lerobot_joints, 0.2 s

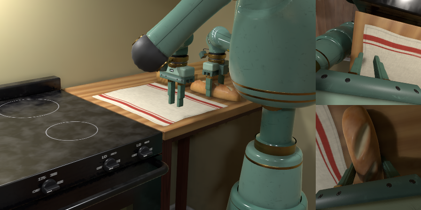R joints 1 -1 -7 104 47 -131 60, 339 -198 17, 0 0 -100, -10 -99 0, 63. L joints 35 34 -71 116 81 -115 10, 296 123 62, 0 0 -100, 99 -17 0, 28. Torso joints 534. Base. Camera -438 1175 472, 58 -75 -31, -79 -62 2
{"right_j1.pos": 0.9, "right_j2.pos": -1.4, "right_j3.pos": -6.7, "right_j4.pos": 104.2, "right_j5.pos": 46.5, "right_j6.pos": -131.2, "right_j7.pos": 60.1, "right_grip.pos": 57, "left_j1.pos": 35.3, "left_j2.pos": 33.9, "left_j3.pos": -71.4, "left_j4.pos": 115.7, "left_j5.pos": 80.7, "left_j6.pos": -114.6, "left_j7.pos": 10.4, "left_grip.pos": 25, "t1.pos": 533.6, "forward.pos": 0.0, "left.pos": 0.0, "turn_left.pos": 0.0}

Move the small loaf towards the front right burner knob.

{"right_j1.pos": 0.7, "right_j2.pos": -1.4, "right_j3.pos": -6.6, "right_j4.pos": 104.4, "right_j5.pos": 46.6, "right_j6.pos": -131.3, "right_j7.pos": 60.1, "right_grip.pos": 55, "left_j1.pos": 35.3, "left_j2.pos": 33.9, "left_j3.pos": -71.5, "left_j4.pos": 115.7, "left_j5.pos": 80.7, "left_j6.pos": -114.6, "left_j7.pos": 10.5, "left_grip.pos": 25, "t1.pos": 533.6, "forward.pos": 0.0, "left.pos": 0.0, "turn_left.pos": 0.0}
